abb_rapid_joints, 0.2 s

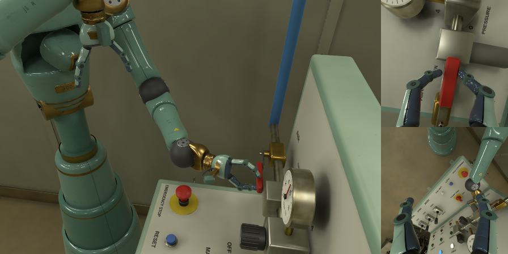R joints 96 13 -66 92 96 -115 -9, 357 12 1314, 0 0 -100, 0 100 0, 83, tips 0 -50 96, 0 49 97. L joints 30 10 -24 68 -72 -42 96, 577 211 1110, 91 42 5, 8 -7 -99, 22, tips 0 25 96, 0 -8 95. Torso joints 578. Camera 850 -157 1583, -64 47 -61, 59 81 0
T_ROB_R: MoveAbsJ [95.8,13.3,-65.5,92.3,96.2,-115.4,-8.7], vmax, fine, tool0;
T_ROB_R: g_MoveTo 83.2;
T_ROB_R: Set_thumb [0.0,-49.5,96.4];
T_ROB_R: Set_index [0.0,49.0,96.9];
T_ROB_L: MoveAbsJ [29.7,10.5,-24.0,68.3,-72.3,-42.4,96.4], vmax, fine, tool0;
T_ROB_L: g_MoveTo 21.6;
T_ROB_L: Set_thumb [0.0,24.8,96.4];
T_ROB_L: Set_index [0.0,-7.7,94.7];
Set_torso [577.9];

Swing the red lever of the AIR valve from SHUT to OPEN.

T_ROB_R: MoveAbsJ [95.8,13.3,-65.6,91.9,96.1,-115.4,-9.1], vmax, fine, tool0;
T_ROB_L: MoveAbsJ [25.5,11.5,-25.5,75.5,-70.0,-45.8,93.2], vmax, fine, tool0;
T_ROB_L: g_MoveTo 54.5;
T_ROB_L: Set_thumb [0.0,38.8,96.4];
T_ROB_L: Set_index [0.0,-28.7,96.7];
